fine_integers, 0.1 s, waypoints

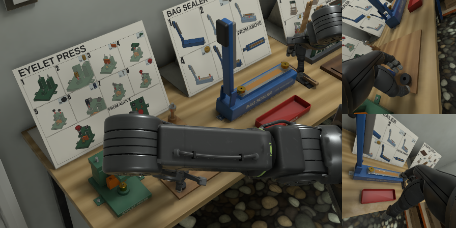R 466 89 279, 0 0 -100, 100 0 0, 81, tips 13 -10 103, 18 89 104, 3 89 105, -11 90 102, -24 88 86. L 276 400 38, 0 0 -100, -96 27 0, 40, tips 13 -13 104, 20 -65 105, 5 -66 105, -8 -34 56, -18 -33 50. Base. Camera -425 475 939, 73 -5 -68, -5 -100 1
46564,8865,27891,-22224,-22195,23,8060,1253,-1027,10332,1775,8898,10427,330,8947,10526,-1055,8989,10218,-2367,8784,8576,27633,39951,3791,18982,-25019,20,4036,1292,-1271,10419,2046,-6521,10523,550,-6611,10509,-841,-3356,5554,-1761,-3277,5028,0,0,0

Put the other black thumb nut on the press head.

46601,8883,27879,-22225,-22194,1,8060,1253,-1026,10332,1776,8898,10428,330,8947,10526,-1056,8989,10218,-2367,8783,8577,27653,39824,3439,18982,-25022,19,4084,1289,-1238,10423,2044,-6507,10522,487,-6643,10485,-844,-3344,5507,-1743,-3280,5040,-29,92,-9
